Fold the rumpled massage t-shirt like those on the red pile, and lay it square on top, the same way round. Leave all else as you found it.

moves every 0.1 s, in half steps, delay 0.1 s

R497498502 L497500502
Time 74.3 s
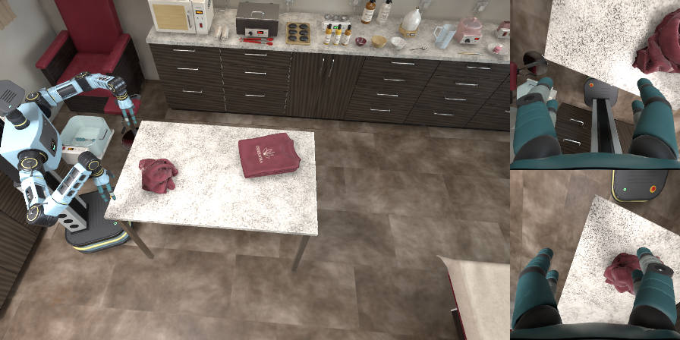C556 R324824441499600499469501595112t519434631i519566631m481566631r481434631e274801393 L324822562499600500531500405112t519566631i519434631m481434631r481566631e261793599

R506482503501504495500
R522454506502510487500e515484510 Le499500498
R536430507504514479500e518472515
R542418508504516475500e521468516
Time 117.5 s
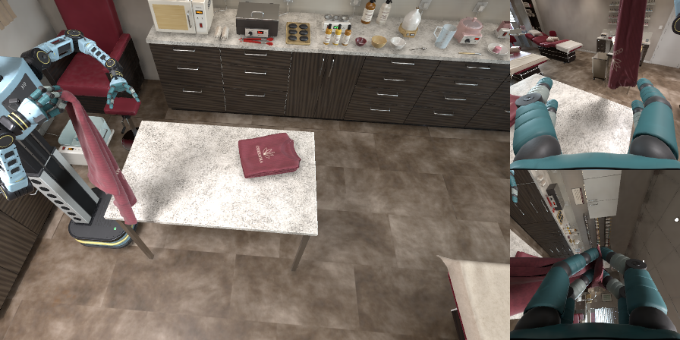C556 R337680448556502583509401496000t518499631i519512633m481508633r481494633e275750399 L337766536533520408406500466112t518566631i519434631m481434631r481566631e255750629

L489490569478524494500e474594471
L489494569480524493500e482596462
L488496567479524496500e493590456
L487496561481522495500e503578454
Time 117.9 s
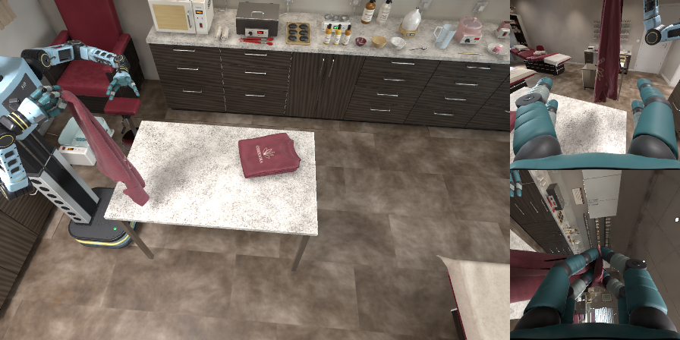C556 R337680448556502583509401496000t518499631i519512633m481508633r481494633e275750399 L335764546522509403402500478112t518566631i519434631m481434631r481566631e251761626

L490498543486516496500e508552465
hold
hold
hold
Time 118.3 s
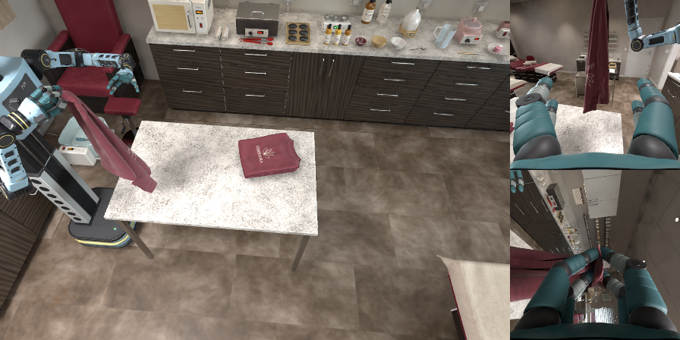C556 R337680448556502583509401496000t518499631i519512633m481509633r481494633e275750399 L334764553513501401401501487112t518566631i519434631m481434631r481566631e251770620

hold
hold
hold
hold
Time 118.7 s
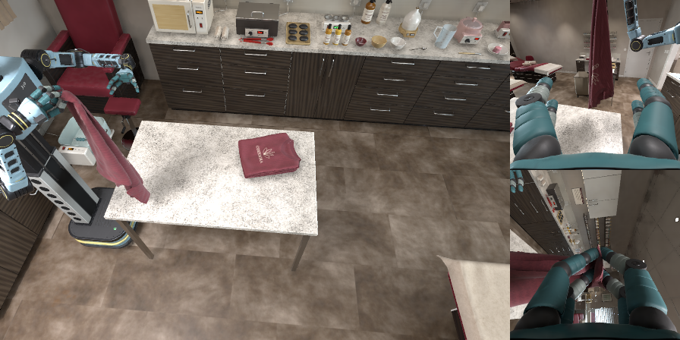C556 R337680448556502583509401496000t518499631i519512633m481509633r481494633e275750399 L334764553513501401401501487112t518566631i519434631m481434631r481566631e251771620

hold
hold
hold
hold
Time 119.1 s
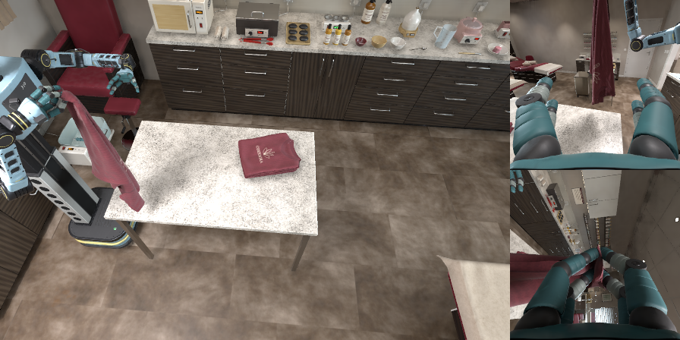C556 R337680448556502582509401496000t518499631i519512633m481509633r481494633e275750399 L334764553513501401401500487112t518566631i519434631m481434631r481566631e252771620

hold
hold
hold
hold
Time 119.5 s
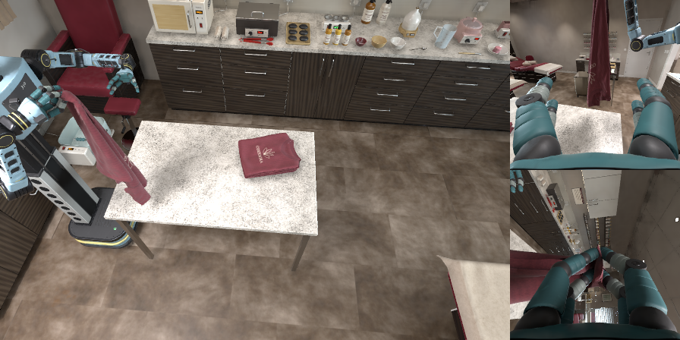C556 R337680448556502582509401496000t518499631i519512633m481509633r481494633e275750399 L334764553513501401401500487112t518566631i519434631m481434631r481566631e252771620

hold
hold
hold
hold
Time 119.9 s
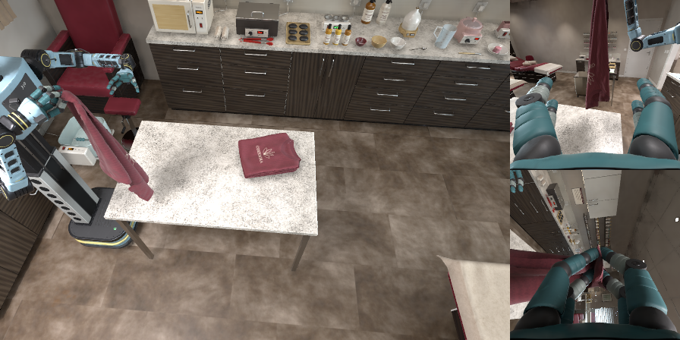C556 R337680448556502583509401496000t518499631i519512633m481509633r481494633e275750399 L334764553513501401401500487112t518566631i519434631m481434631r481566631e252771620

hold
hold
hold
hold
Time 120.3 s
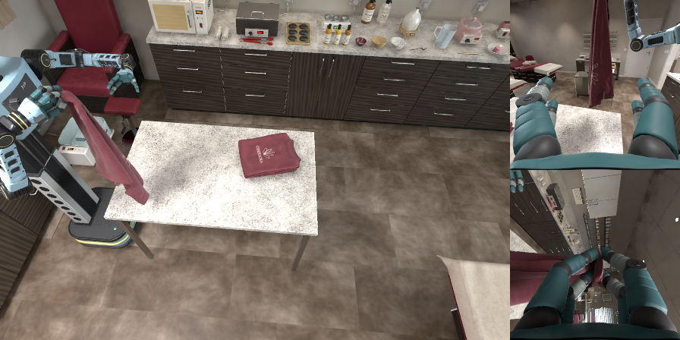C556 R337680448556502583509401496000t518499631i519512633m481509633r481494633e275750399 L334764553513501401401500487112t518566631i519434631m481434631r481566631e252771620

hold
hold
hold
hold
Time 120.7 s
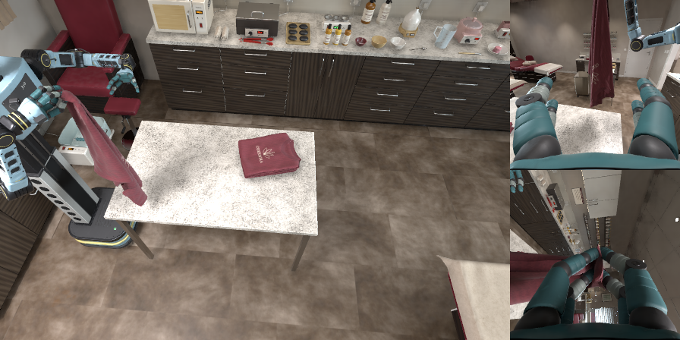C556 R337680448556502582509401496000t518499631i519512633m481509633r481494633e275750399 L334764553513501401401500487112t518566631i519434631m481434631r481566631e252771620

hold
hold
hold
hold
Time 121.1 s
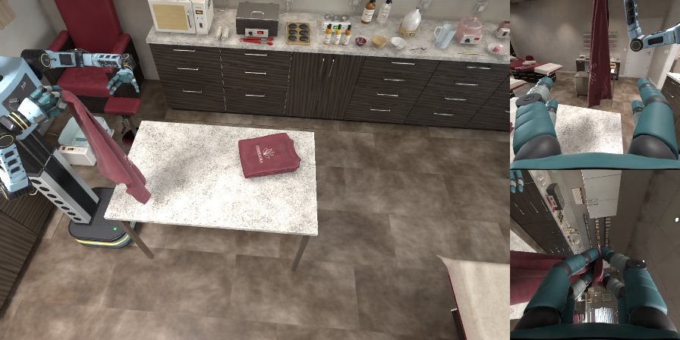C556 R337680448556502583509401496000t518499631i519512633m481509633r481494633e275750399 L334764553513501401401500487112t518566631i519434631m481434631r481566631e252771620

hold
hold
Re494498494
Re469484467
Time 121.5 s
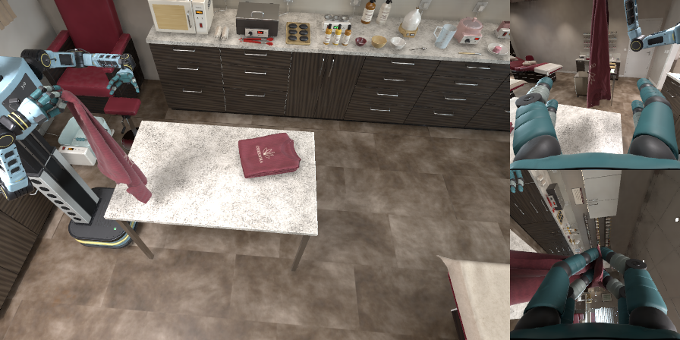C556 R337680448556502583509401496000t518499631i519512633m481509633r481494633e275750399 L334764553513501401401500487112t518566631i519434631m481434631r481566631e252771620

R496498500e444466443
Re429452433
Re423442436
Re424436445
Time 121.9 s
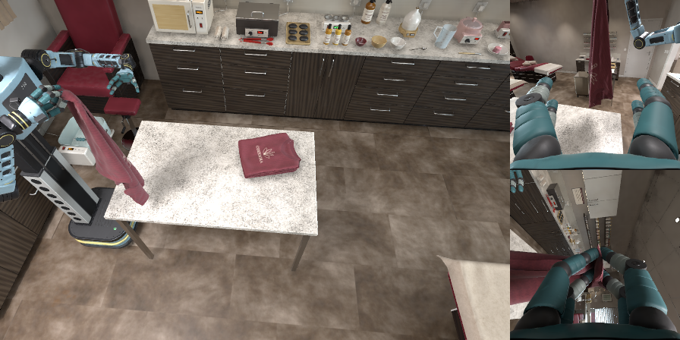C556 R337680448556502583509400496000t518499631i519512633m481509633r481494633e264743389 L334764553513501401401500487112t518566631i519434631m481434631r481566631e251771620

Re427436454
R498500497e437438467 Le502500499
Re447444476 Le500500500
Re454448485
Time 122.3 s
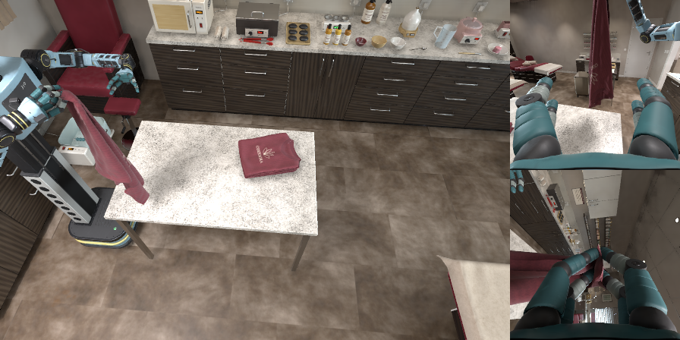C556 R337680448556502583509400496000t518499631i519512633m481509633r481494633e255734384 L334764553513501401401500487112t518566631i519434631m481434631r481566631e252771620

Re461456488
Re465458492
Re472460495
Re476464498
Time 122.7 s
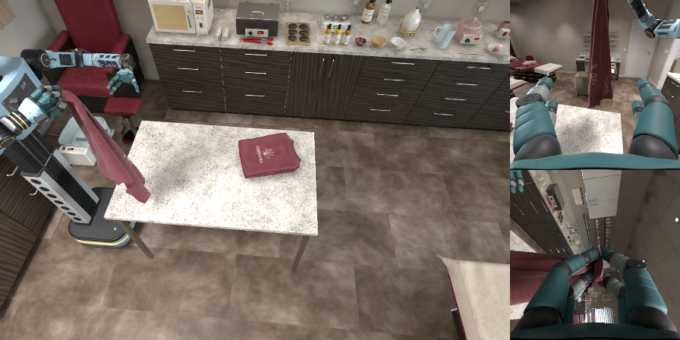C556 R337680448556501583509401496000t518499631i519512633m481509633r481494633e248726381 L334764553513501401401500487112t518566631i519434631m481434631r481566631e252771620

Re477464500
Re479466500
Re480464502
Re480468502
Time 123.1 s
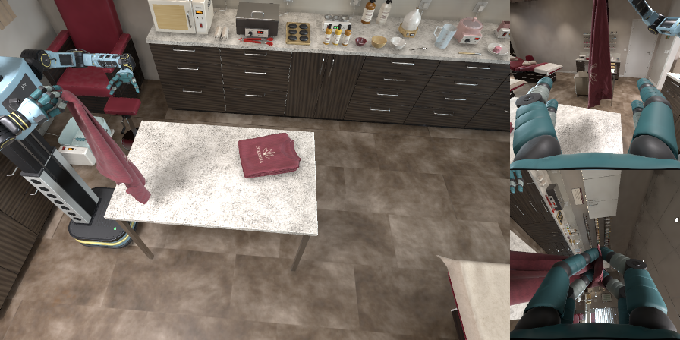C556 R337680448556501583509401495000t518499631i519512633m481509633r481494633e243719381 L334764553513501401401500487112t518566631i519434631m481434631r481566631e252771620

Re481466504
R504506507501502497500e486472504 L497502499500498500500
R521524520502508492500e498484504 L495510496500496500500
R539540535504514486500 L495516491500492500500e486518492
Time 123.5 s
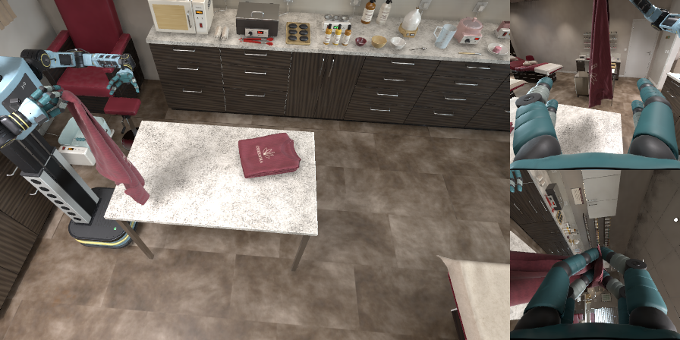C556 R339681449557500582507400495000t518499631i519512633m481509633r481494633e240715382 L334764552514501401401500486112t518566631i519434631m481434631r481566631e251771620

R549550545503518485500 L494522490500490500500e481522488
R552552551504518484500 L496522489498490501500e480524486
R552554553504518484500 L496522489500490500500e480520486
R552556553504520484500 L496522489500490500500e483520487
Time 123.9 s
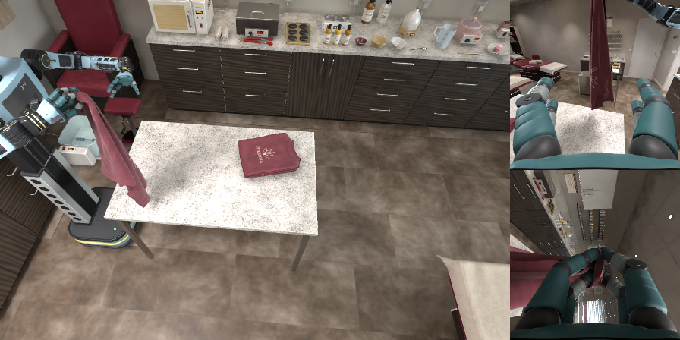C556 R347688456564494577499400493000t518499631i519512633m481509633r481494633e243715382 L334768551519501402402500481112t518566631i519434631m481434631r481566631e249774618

R553554552504520484500 L494522490500490500500e482520485
R553552548504520484500 L495524491500490500500e482522485
R549548545506518483500 L496522489500490500500e482520485
R544540537504522484500 L496522489500490500500e482520485
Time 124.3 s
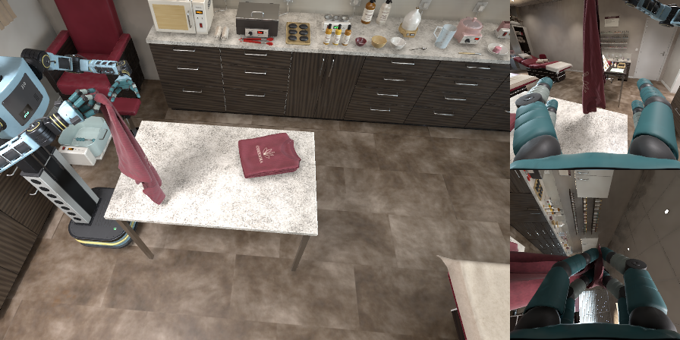C556 R358698465571485568488401491000t518499631i519512633m481508633r481494633e255722385 L334772549525501403403500475112t518566631i519434631m481434631r481566631e244778615

R537528525504528486500 L495520487500490500500e482518485
R529516513501532490500 L495522487500490500500e481520483
R522508506500536493500 L493522488500490500500e482520481
R519502501500536493500 L494524490500490500500e481520479
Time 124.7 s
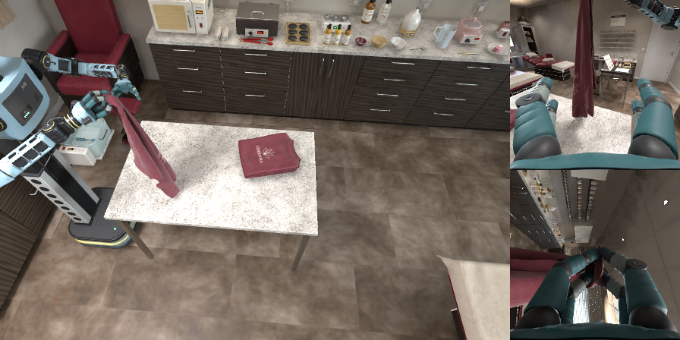C556 R364702468579480557480402493000t518499631i519512633m481508632r481494633e261728387 L334776547530501405405500470112t518566631i519434631m481434631r481566631e242780613

R518500499501538495500 L494522490500490500500e481520479
R520500498500538496500 L495522487500490500500e481520479
R521500500500536496500 L495522487500490500500e482520478
R521500500499536494500 L495522487500488500500e481520476
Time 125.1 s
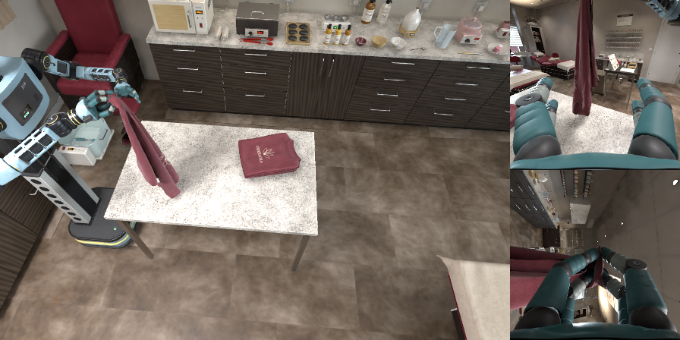C556 R368703467589477539477403497000t518499631i519512633m481508632r481494633e266728390 L333780545536501407407500464112t518566631i519434631m481434631r481566631e238784610

R520498498499536494500 L495522487500490500500e480520474
R520498498499538494500 L495522487500490500500e481520472
R520496498500538493500 L495522487500490500500e483520471
R521498500500538493500 L496522489500490500500e482520469
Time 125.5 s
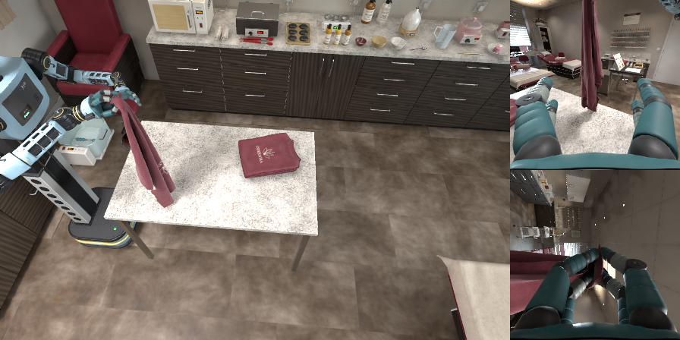C556 R373703466595474518473404504000t518499631i519512633m481508632r481494633e274727396 L333784542542501409409500458112t518566631i519434631m481434631r481566631e234788604

R521498500500538496500 L497522488500490500500e482520469
R521500500500538496500 L497522488502490499500e483520466
R521500500499536494500 L495524487502490499500e481520463
R518500499499536494500 L495522487500490500500e480520458
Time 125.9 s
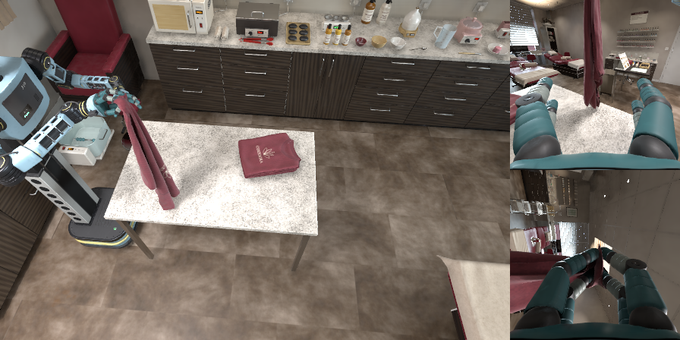C556 R377703465596471497472405510000t518499631i519512633m481508632r481494633e281727404 L333788540548501412412500452112t518566631i519434631m481434631r481566631e231791599

R518498499499536494500 L496522486500490500500e482522453
R518498499499538494500 L496522486500488500500e483522447
R520496498500538493500 L496524486500488500500e482522441
R516496500500532496500 L496520489e486518448
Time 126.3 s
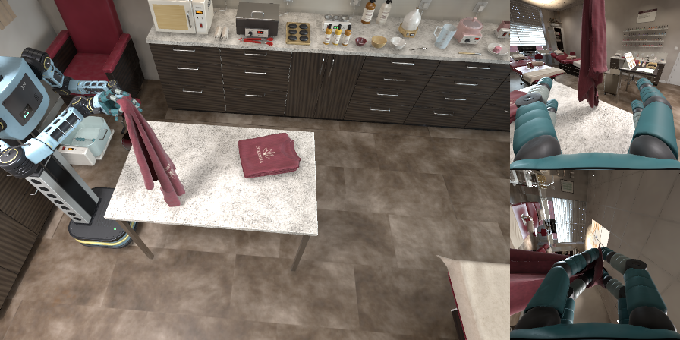C556 R380703464593468480471406516000t518499631i519512633m481508632r481494633e286727410 L333792538553501415415500447112t518566631i519434631m481434631r481566631e228794593

R509498499501520497500 L496512493501494502500e493512465
Le500506484
hold
L497498499500500500500
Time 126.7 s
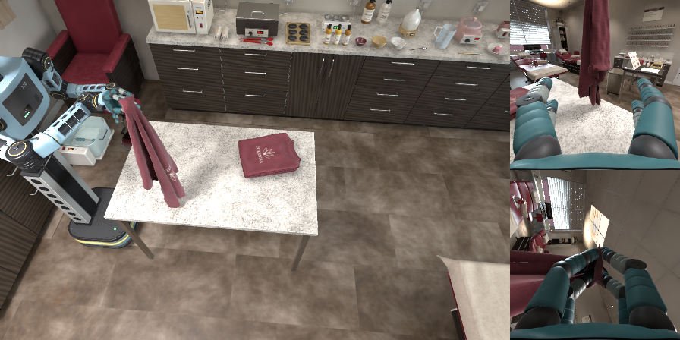C556 R382702464589467469472406519000t518499631i519512633m481508632r481494633e290727418 L333794537556501417417500444112t518566631i519434631m481434631r481566631e226796586

hold
hold
hold
L497500499
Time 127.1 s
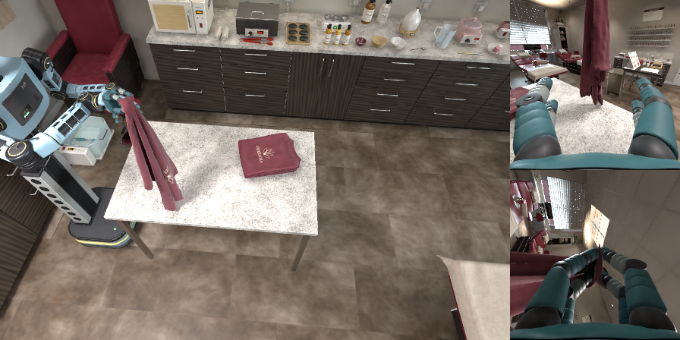C556 R382702464589467469472406519000t518499631i519512633m481508632r481494633e290727418 L333794537555501417417499445112t518566631i519434631m481434631r481566631e226796586

R496496498
hold
hold
hold
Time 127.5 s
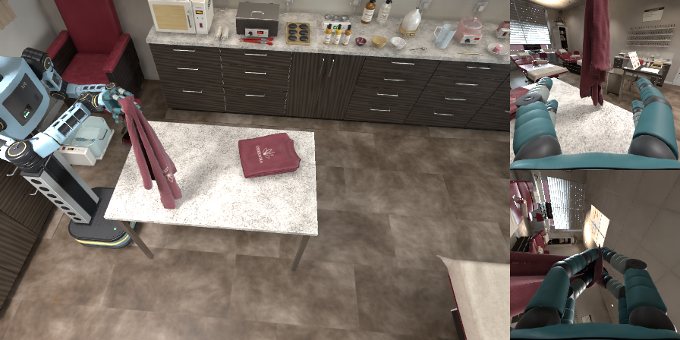C556 R382702464589467469472406519000t518499631i519512633m481508632r481494633e290727418 L333794537555501417417499445112t518566631i519434631m481434631r481566631e226796586

hold
hold
hold
hold
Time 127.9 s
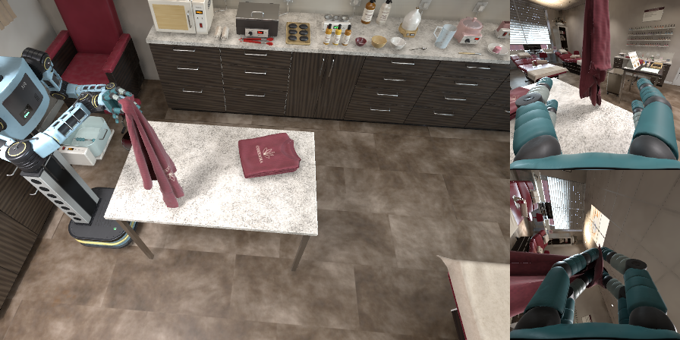C556 R382702464589467469472406519000t518499631i519512633m481508632r481494633e290727418 L333794537555501417417499445112t518566631i519434631m481434631r481566631e226796586

hold
hold
hold
hold
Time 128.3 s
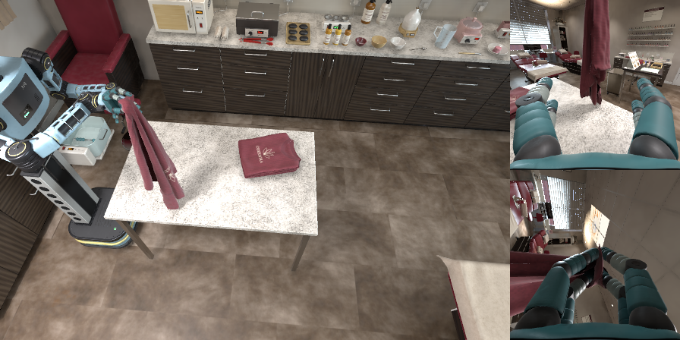C556 R382702464589467469472406519000t518499631i519512633m481508632r481494633e290727418 L333794537555501417417499445112t518566631i519434631m481434631r481566631e226796586

hold
hold
hold
hold
